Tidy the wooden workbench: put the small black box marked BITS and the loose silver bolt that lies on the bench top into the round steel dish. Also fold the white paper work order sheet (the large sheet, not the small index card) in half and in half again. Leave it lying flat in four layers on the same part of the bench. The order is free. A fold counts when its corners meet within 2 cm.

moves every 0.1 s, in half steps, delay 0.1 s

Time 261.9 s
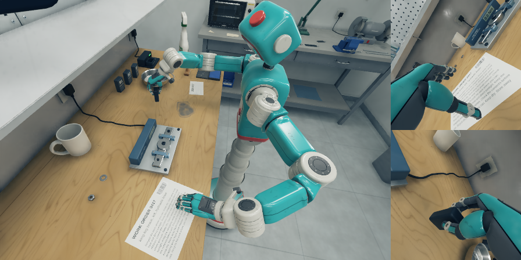C547 R464613411500600500401500483013t510518582i516541583m504541583r494526538l486526535e521595448 L506624296464592515585540466064t510508581i514430582m502430583r491430580l482431568e579596308

hold
hold
R498500543500510500500
R495502583500520500500
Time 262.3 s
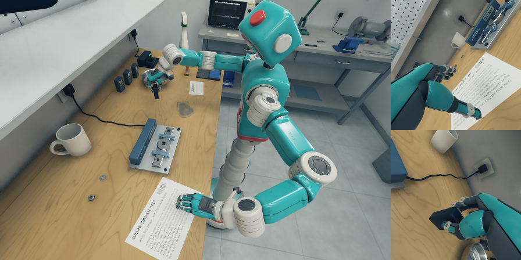C547 R464612411500600500401500484013t510518582i516541583m504541583r494526538l486526535e521595449 L505625296464592515585540466064t510508581i514430582m502430583r491430580l482431568e579596308

R493504603500526500500
R492504605500526500500
R493504603502526500500
R493502601502526500500
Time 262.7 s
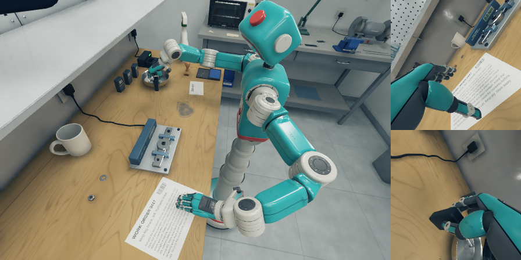C547 R462613432500600500400500502013t510518582i516541583m504541583r494526538l486526535e525596458 L506624296464592515585539466064t510508581i514430582m502430583r491430580l482431568e579596308

R493502601500526500500
R493504603500526500500
R491504603500526500500
R492506599500524500500
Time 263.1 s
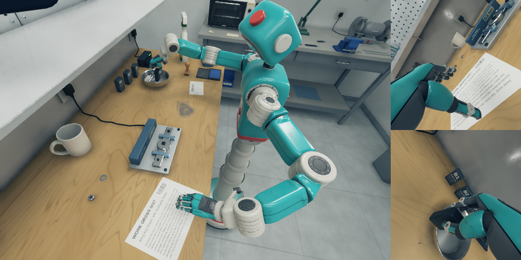C547 R459614454500600500402500521013t510518582i516541583m504541583r494526538l486526535e527595463 L505625296464592515585540466064t510508581i514430582m502430583r491430580l482431568e579596308

R495520583500520500500 L502498500
R498536561502516500500
R501548533
R504552511
